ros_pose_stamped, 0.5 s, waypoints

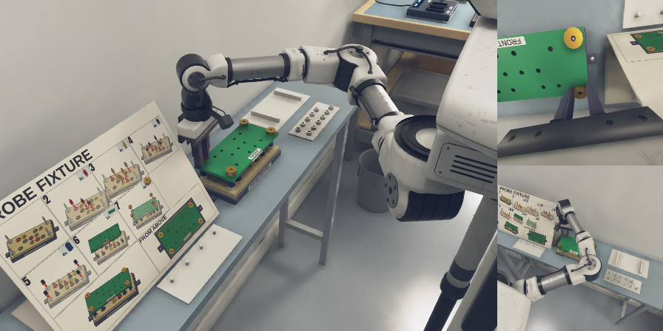R 736 -35 88, 0 0 -100, -12 99 0, 23. Base. Camera 209 619 710, 41 -68 -61, -86 -51 -1
pose: {position: {x: 0.7362, y: -0.0349, z: 0.0883}, orientation: {x: 0.059, y: -0.998, z: 0.001, w: 0.001}}
gripper: {position: 0.0232}
base: {forward: 0.0000, left: 0.0000, turn_left: 0.000}

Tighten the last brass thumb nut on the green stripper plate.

pose: {position: {x: 0.7370, y: -0.0343, z: 0.0873}, orientation: {x: -0.374, y: -0.927, z: 0.000, w: 0.002}}
gripper: {position: 0.0002}
